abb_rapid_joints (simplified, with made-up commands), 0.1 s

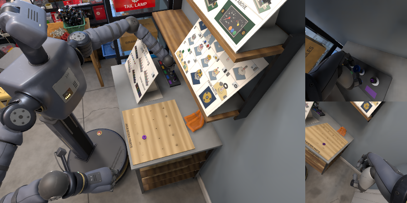R joints 37 77 -20 122 92 -73 -2, 442 -300 352, 0 0 -100, 76 65 0, 11, tips 17 28 107, 17 66 108, 6 43 74, -10 40 66, -21 39 60. L joints 81 65 -122 74 57 -62 126, 480 605 60, 5 -2 -100, 6 -100 2, 12, tips 17 -28 107, 18 -65 108, 6 -45 62, -10 -43 56, -22 -42 51. Torso joints 790. Base. Camera 661 -401 1082, -19 55 -81, 95 31 -1
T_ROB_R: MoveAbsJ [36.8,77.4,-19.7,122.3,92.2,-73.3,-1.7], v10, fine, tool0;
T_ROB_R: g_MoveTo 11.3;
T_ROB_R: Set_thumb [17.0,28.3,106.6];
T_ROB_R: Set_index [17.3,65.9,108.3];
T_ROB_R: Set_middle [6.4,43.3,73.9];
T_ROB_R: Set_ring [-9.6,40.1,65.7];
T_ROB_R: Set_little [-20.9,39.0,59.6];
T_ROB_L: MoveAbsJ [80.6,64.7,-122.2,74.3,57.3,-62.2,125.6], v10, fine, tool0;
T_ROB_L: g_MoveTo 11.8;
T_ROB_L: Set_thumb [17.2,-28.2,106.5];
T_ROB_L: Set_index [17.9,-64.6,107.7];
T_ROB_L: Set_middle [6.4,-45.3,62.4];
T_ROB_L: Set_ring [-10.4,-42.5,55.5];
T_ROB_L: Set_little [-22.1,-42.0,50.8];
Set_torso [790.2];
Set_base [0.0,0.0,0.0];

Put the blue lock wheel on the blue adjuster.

T_ROB_R: g_MoveTo 11.6;
T_ROB_R: Set_thumb [17.0,28.4,106.6];
T_ROB_R: Set_index [17.1,65.8,108.2];
T_ROB_R: Set_middle [6.4,43.4,73.1];
T_ROB_R: Set_ring [-9.6,40.0,65.7];
T_ROB_R: Set_little [-21.3,39.1,58.9];
T_ROB_L: MoveAbsJ [79.9,63.8,-122.4,73.4,57.5,-62.6,125.6], v40, fine, tool0;
T_ROB_L: g_MoveTo 0.0;
T_ROB_L: Set_thumb [17.3,-31.1,105.2];
T_ROB_L: Set_index [18.2,-60.2,106.1];
T_ROB_L: Set_middle [6.4,-45.0,62.6];
T_ROB_L: Set_ring [-10.6,-42.8,55.2];
T_ROB_L: Set_little [-21.6,-41.6,51.2];
